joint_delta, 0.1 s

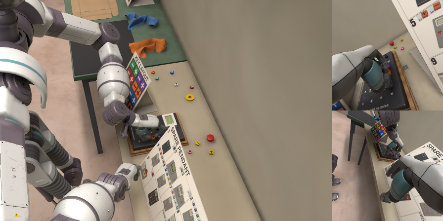R joints 31 90 -73 133 49 -16 3, 310 -293 877, 4 5 -100, 58 81 6, 70, tips 21 13 153, 30 103 155, 6 104 155. L joints 56 28 -99 118 -2 -95 101, 471 -39 828, 18 2 -98, -98 -10 -19, 4, tips 24 -40 133, 28 -72 136, 9 -56 79. Torso joints 569. Base. Camera 275 -1005 2094, 17 65 -74, 97 -24 1

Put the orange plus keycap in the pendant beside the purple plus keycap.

Rt500500500i500500500m500500500 L499497500499499498500497t501490496i501509496m500500500
